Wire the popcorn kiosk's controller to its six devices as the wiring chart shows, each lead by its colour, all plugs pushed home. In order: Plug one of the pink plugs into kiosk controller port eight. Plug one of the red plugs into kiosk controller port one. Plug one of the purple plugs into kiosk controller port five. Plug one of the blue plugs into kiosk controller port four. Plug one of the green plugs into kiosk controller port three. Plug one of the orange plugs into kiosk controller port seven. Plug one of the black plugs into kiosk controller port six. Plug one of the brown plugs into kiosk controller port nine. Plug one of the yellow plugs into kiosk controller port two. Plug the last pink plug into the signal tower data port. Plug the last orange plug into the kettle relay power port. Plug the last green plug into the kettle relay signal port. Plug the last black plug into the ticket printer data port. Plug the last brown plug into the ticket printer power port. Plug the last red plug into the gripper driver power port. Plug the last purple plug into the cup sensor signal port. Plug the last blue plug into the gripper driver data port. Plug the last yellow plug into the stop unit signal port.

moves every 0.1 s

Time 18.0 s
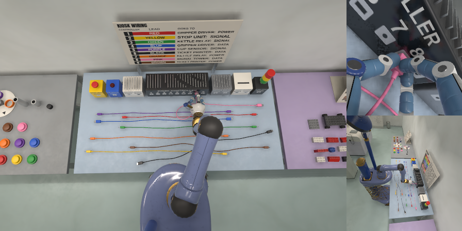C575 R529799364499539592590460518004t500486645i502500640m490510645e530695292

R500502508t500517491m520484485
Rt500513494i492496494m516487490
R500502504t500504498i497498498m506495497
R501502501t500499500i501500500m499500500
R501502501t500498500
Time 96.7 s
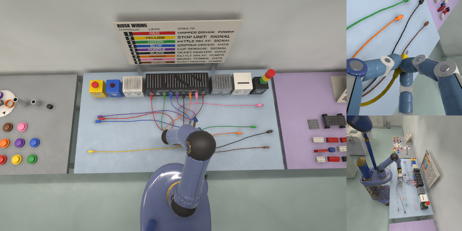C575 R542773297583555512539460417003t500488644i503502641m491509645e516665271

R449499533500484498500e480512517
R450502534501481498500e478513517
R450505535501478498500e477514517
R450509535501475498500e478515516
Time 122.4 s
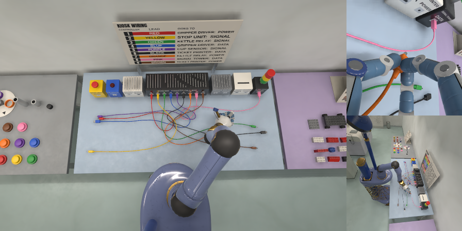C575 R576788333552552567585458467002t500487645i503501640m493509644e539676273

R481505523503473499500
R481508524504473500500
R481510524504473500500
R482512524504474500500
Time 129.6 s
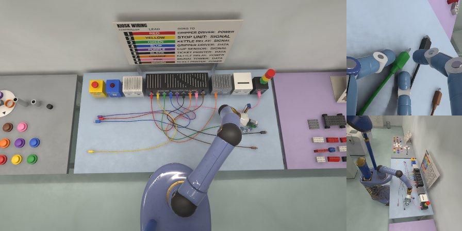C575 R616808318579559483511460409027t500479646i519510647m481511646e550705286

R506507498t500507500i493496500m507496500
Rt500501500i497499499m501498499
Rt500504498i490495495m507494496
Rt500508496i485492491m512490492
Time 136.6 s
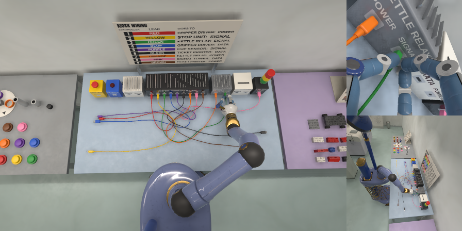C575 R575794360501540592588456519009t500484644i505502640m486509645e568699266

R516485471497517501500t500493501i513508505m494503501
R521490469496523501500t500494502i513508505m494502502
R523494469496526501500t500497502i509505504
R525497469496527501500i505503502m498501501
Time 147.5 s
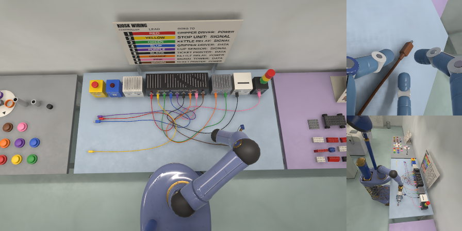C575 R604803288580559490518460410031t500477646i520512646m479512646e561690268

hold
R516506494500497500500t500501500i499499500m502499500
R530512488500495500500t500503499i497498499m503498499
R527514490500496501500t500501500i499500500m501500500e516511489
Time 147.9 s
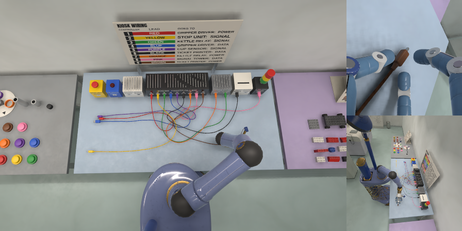C575 R612807285581559493522460411027t500478646i519511646m481511646e564692266

R515513496t500503499i497498499m504498499
R507508499t500506498i492496497m508496497
Rt500498501i500499500m500499500
Rt500501501i496497499m503497499
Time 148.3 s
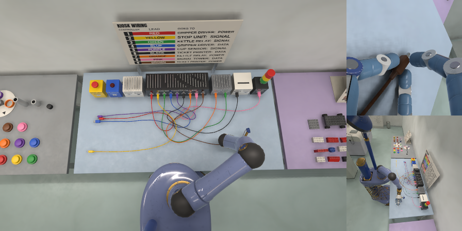C575 R614809285580559494523460411017t500484643i515508644m486509644e566695265

Rt500504499i491495496m508494496
Rt500508497i486492493m513492493
hold
Rt500508497i492496496m510491494
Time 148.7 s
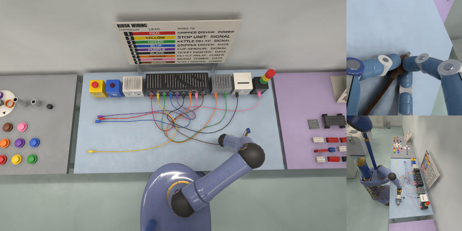C575 R614809285580559494523460411006t500487643i506503641m490509643e567695265

Ri495497498
R500499499
R500496499m510490493
R500491500t500506498i498499499m508491495
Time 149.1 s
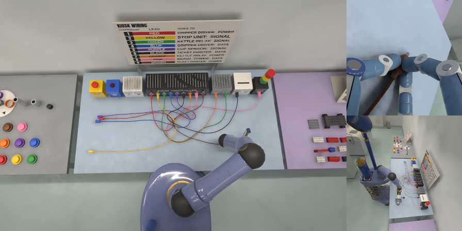C575 R614808285580559494523460411005t500487644i505503641m490508644e566694265

R500486501t500504498i502501501m505492497
R500487500
Rm505492496
Rt500505499i500500501m503493498
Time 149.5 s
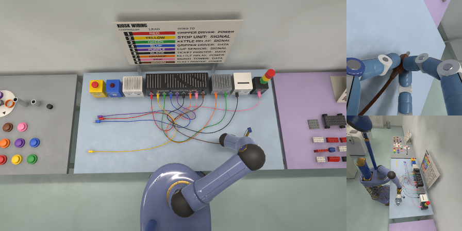C575 R614804285580559494523460411007t500486644i506503641m489508644e565690263

Rt500504499i501501501m501494498
R500499500i501501501m501494499
R500498500t500505498m503494498
R499487502500495499500t500507497i498499499m507493496
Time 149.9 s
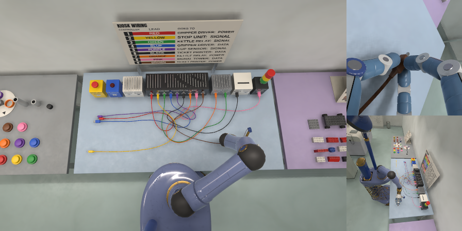C575 R614804285580559494523460411009t500485645i507504642m487507645e565690263

R497472505501490499500m508493495
R497470514501483499500t500507497i496498498m509493495
R498478527501477498500t500509496i495497498m510491494e494482486
R498486534501474497500t500511495i494496496m512489492e499491488
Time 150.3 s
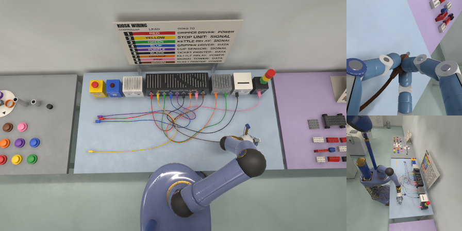C575 R613792294580557518546460421005t500487645i504502641m489508645e561680258

R497489536501473497500t500513493i493495495m514487490e502495489
R497491537501472498500t500515492i491495494m516486488
R498493537501472498500t500516491i490494493m519484486
R498495537502472498500t500517490i489494492m520484485
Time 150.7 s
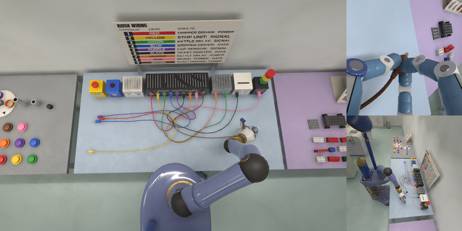C575 R611789311569554548572459444003t500487645i503502640m489508645e562679254

R498496537503473498500
R498499538503472498500i490494493
R499503538503472499500
R499506538503472500500
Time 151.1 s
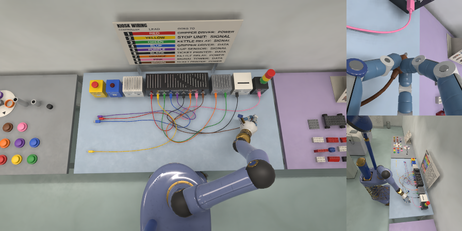C575 R609789329546551573587458474003t500487645i502501640m490508645e568683249

R499507538503472500500t500517490i491495493m519483484
R498509538503471499500
R498511537504472500500
R500513537504475500500e529558480
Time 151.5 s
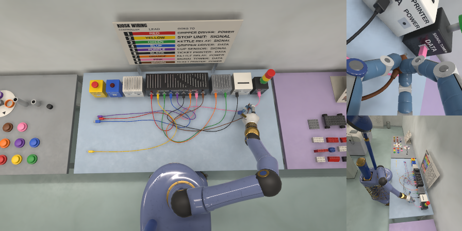C575 R606792344517547586591458506002t500487645i502501640m490508645e580699240

R503515536503479499500i493495495m519482485e516550504
R502517532501486499500e504535521
R499516528
R499509518
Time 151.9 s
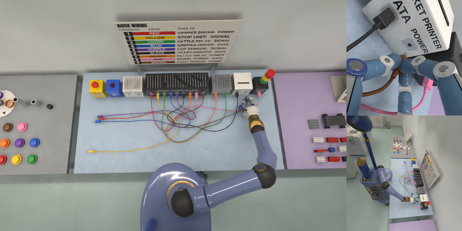C575 R606799359498546589587457524002t500487645i501501640m490508645e584715246

R500503507
Rt500515492i498498499m514483488
Rt500512493i501500501m512485490
hold
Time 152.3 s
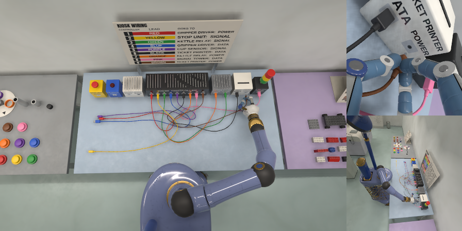C575 R606799360499545589587457523003t500487645i502501641m490508645e583716248

R500500500503498500500t500513493
R500500501507496500500
R501500503507496500500
R500500506
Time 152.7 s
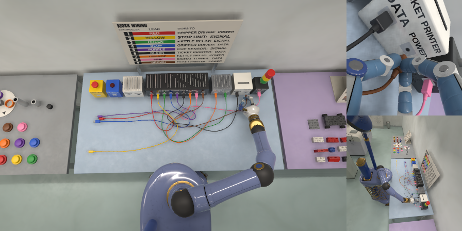C575 R606799361494538592586455524003t500487645i502501641m490508645e584720247

R500500508
R500500507m511484490
R500499506
R499499507
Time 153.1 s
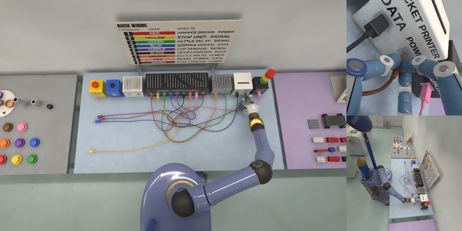C575 R606799364494538592586455524003t500487645i502501641m489507645e583721250

R500500506t500515491i499499500m513483488
R500500504t500517490i497498498m516482486
Rt500519488i494497496m518480484
hold
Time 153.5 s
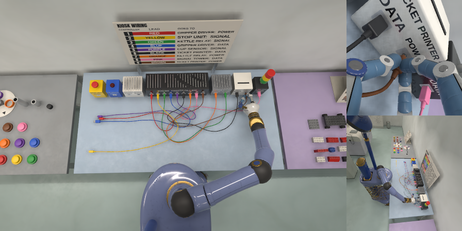C575 R606799364494539592586455524002t500487645i502501640m490507645e583721251

Rt500520488i494497496m519480483
R500500505t500521487i492495495m521479481
R500501507m521478480
R499502509
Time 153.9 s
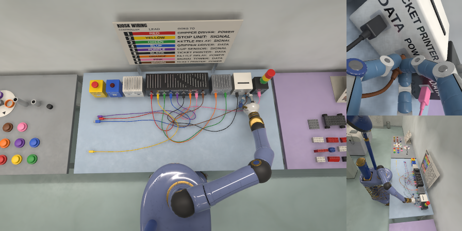C575 R606799365495539592586455524002t500487644i502501640m490507645e583721251

R499502512i493496495
R499501511
Rt500519489i487492488m524485482
hold
hold
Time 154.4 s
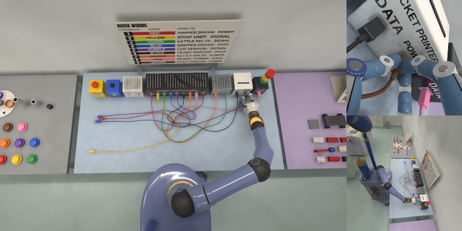C575 R606799366495539592586455524002t500487644i501501640m490507644e582721253

R499502505t500513493i491495493m516490489
R499502503t500503499i498499499m504497498
R499501503t500499500i501500500m499500500
R499501503t500498500i501500500m499500500
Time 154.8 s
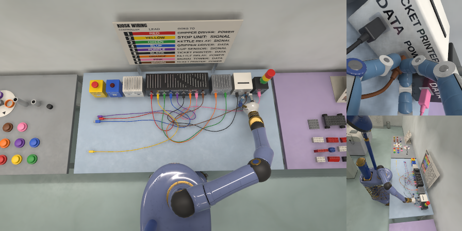C575 R606799366495538592586455524004t500486645i502501640m489508645e582721252

R500500502t500498500i502501501m498500500
R500499499i502501501
R499492493t500499500
R497484487t500498500i502501500m499500500e504484483
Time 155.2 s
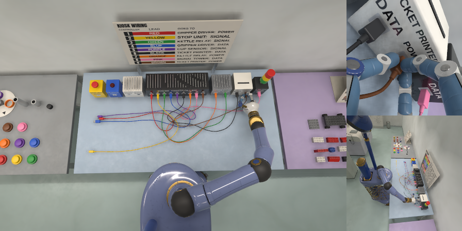C575 R606798365495538592586455524008t500484645i503502640m487509645e583720251

R484479484499500500500t500494501i511506503m494502500e504476476
R469479484498500499500t500496501i511507504m496501501
R454482488497499499500t500491501i516509505m491504501
R445485491496499500500t500488501i517510504m489506501e491466497
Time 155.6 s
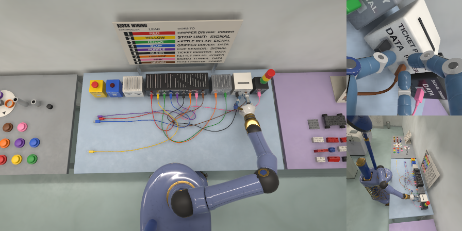C575 R594790358496541591586455524023t500479646i514508644m482510646e584709241

R440487491495499500500t500483501i518511503m485509501e481457512
R441488491495499500500t500485501i516510502m486508501e474455520
R443488491496500500500t500490500i511506500e470458522
R443488491496500500500m494503500
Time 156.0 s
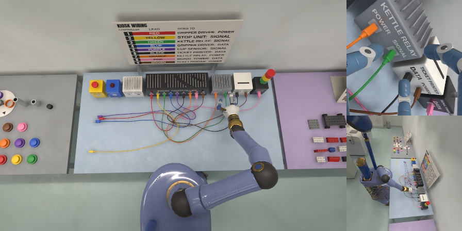C575 R569784354495546588586456528061t500461647i533519647m467519647e573691248

R443488490495500499500
R442487490495500499500
R441487490496500500500
R442488491496500500500
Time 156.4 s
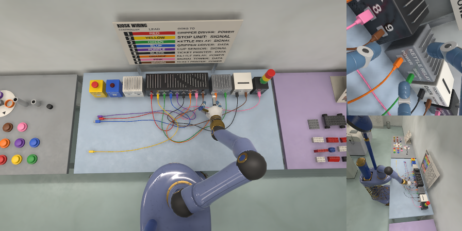C575 R544779350496552585585457530066t500459646i535520646m464521647e557676256

R443488491495500500500
R442487491495500500500
R442486491496500500500
R446487492496500500500
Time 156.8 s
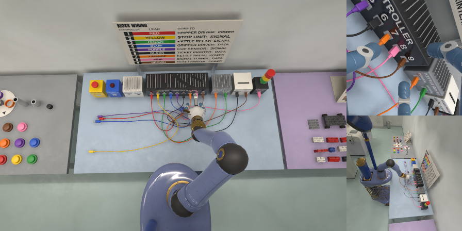C575 R520774346496557582585459532066t500459646i535520646m464521647e539665261

R466492495
R488498498
R500500500
hold
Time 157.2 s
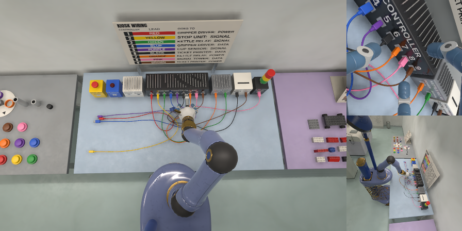C575 R511772344496559581586460533066t500459646i535520646m464521647e532662261

R496500499500499500500t500503500i498499500m502499500
R476505495500491500500t500508500i493496500m507496500
R453509492500483500500t500512500i490495500m510494500
R442511491500479500500t500512500i490494500m511494500
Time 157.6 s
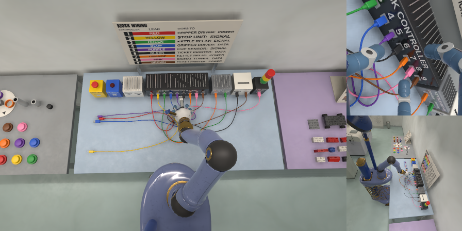C575 R500774342486559579581460544054t500466647i530517646m469518647e531664264

R440512491500478500500t500510500i490495500m510494500
R440513491500478500500t500506498i493496498m508496497
R440512492500478501500t500501500i499500500m501499500
R441512491500478501500t500501500i499499500m502499500
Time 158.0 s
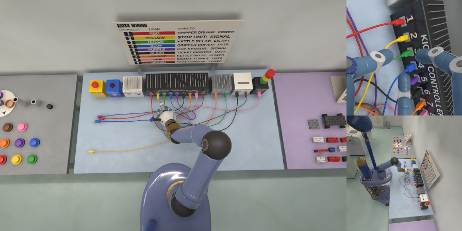C575 R477779338465559573565460564033t500476646i521513646m479512645e529670273

R442512491500478500500t500508497i490494496m510494496
R442512491500478500500t500501501i500500501m500500501
R441512491500478501500t500502499i497498499m504498499
R440512491499478501500t500506498i492496497m508495497
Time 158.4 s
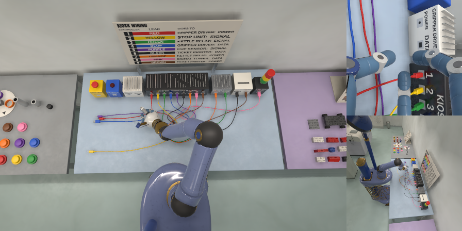C575 R447785333442559556538460583027t500478646i519511645m482511645e524679283

R440512492499478500500t500498501i502501501m498501501
R441512492500478500500
R441512492500478501500
R441512492500478501500
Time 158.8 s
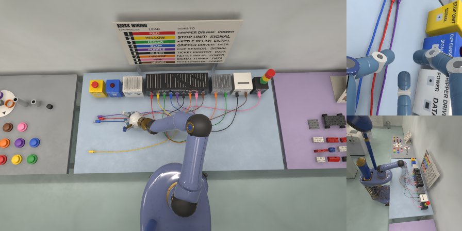C575 R420790328427559534510460591029t500477646i519511646m481511646e517691293

R440511492500478500500
R441511493500478500500
R442513493500479500500
R455521496500486500500
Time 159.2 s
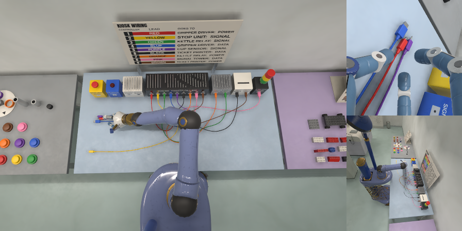C575 R394796324420560509480460590031t500476647i520512646m480511646e509710301

R470526499500492501500
R485518500
hold
hold
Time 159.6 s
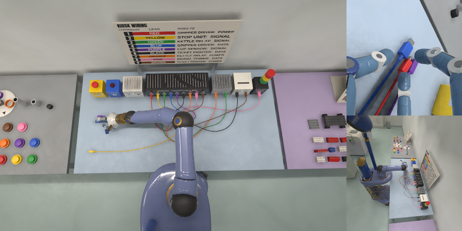C575 R386803323419559503474460588031t500476647i520512646m480511646e505723303

hold
R489499503500498500500
R477498505500496500500
R472498506500495500500
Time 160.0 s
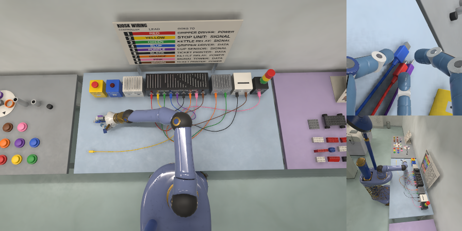C575 R383803323419559501472460587031t500476647i520512646m480511646e502726304

R474499506500495500500
R481502504500497500500
R488505502500498500500
R494508501
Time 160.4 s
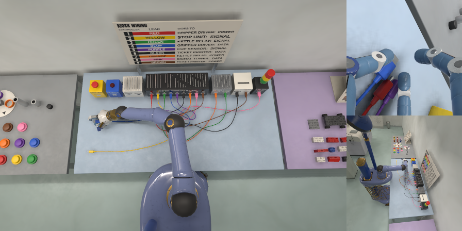C575 R373804325420559496466461585031t500476647i520512646m480511646e495733303

R498509500
R500506500
R501503499m498500501
R501502495m496499501
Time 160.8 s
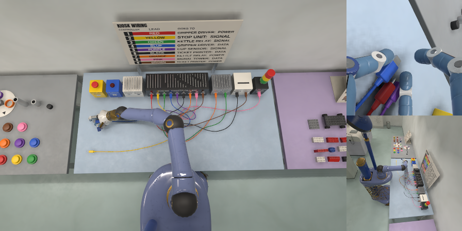C575 R372806325419559496466460585030t500476647i520512646m483513646e494735303

R502502490m495499501
R503501487
R504501486m494497501
R503502486m494496501
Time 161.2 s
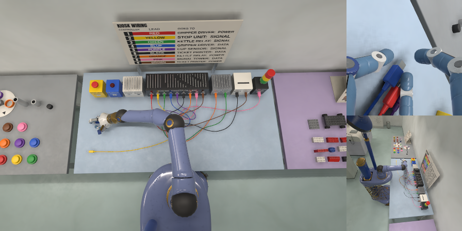C575 R373806321419559496466460585031t500476647i520512646m482515646e495732303

R503501487
R502502491m494495501
R501500496m494494501
R500493500m494493501
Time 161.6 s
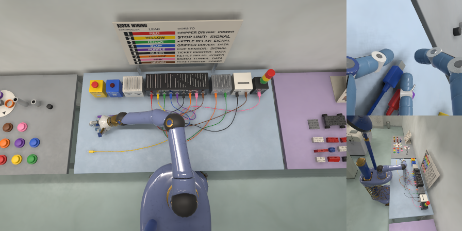C575 R374806317419559496466460585032t500476647i520512646m480515647e495729303

R502486502499499500500m494493500
R513488504500496500500m498496500
R525494505500492500500m503502499
R530500504499490500500m504504499
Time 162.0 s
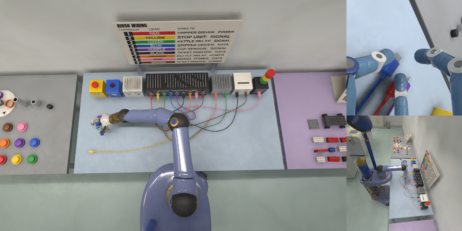C575 R379802319420559491461460583033t500476647i520512646m476508647e502730304

R528502503499491500500
R517503502500494500500m502502500
R506503500
R500503500
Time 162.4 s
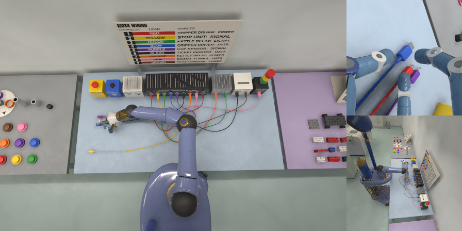C575 R387803319421559484454460579032t500476647i520512646m479512646e510735304

hold
hold
hold
R492499508501503492500
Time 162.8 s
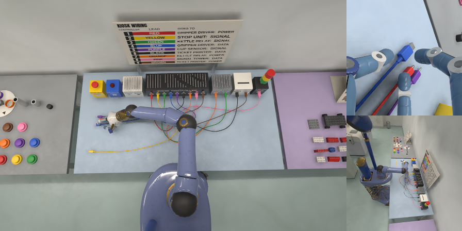C575 R387803320422561484454461580032t500476647i520512646m479512647e509736304

R484498516501505484500
R479497519502506481500
R479497521502507480500
R479497521502507480500
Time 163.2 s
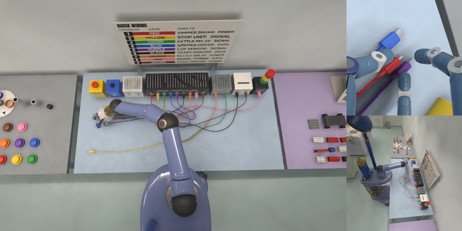C575 R380803327438578491452471583032t500476647i520512646m479512647e488721302

R479497520503506481500
R484500515503505485500
R490504509502504490500
R495508504
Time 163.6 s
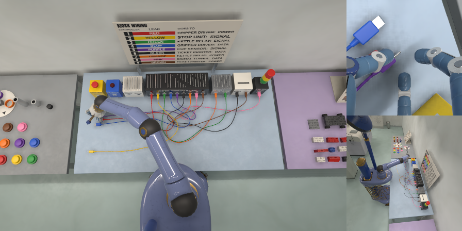C575 R373805334456590497452480585032t500476647i520512646m479512647e468721295

R498509501
hold
R501502501
R501501505
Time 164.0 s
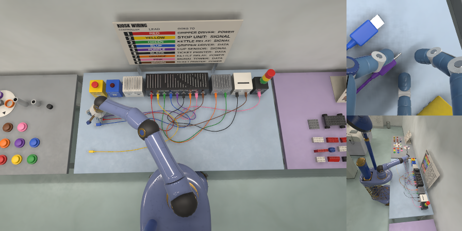C575 R373807335456590497452479585032t500476647i520512646m479512647e467723294

R501501510
R501500512
R500500512
R500500512
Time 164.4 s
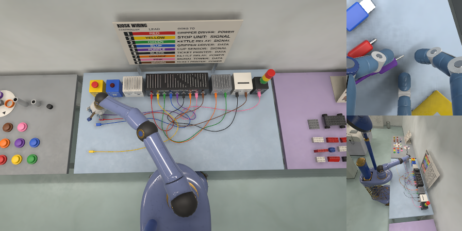C575 R373807340456590497452480585032t500476647i520512646m479512647e465727294

R501500511
R501500507
R500498502
R500492498
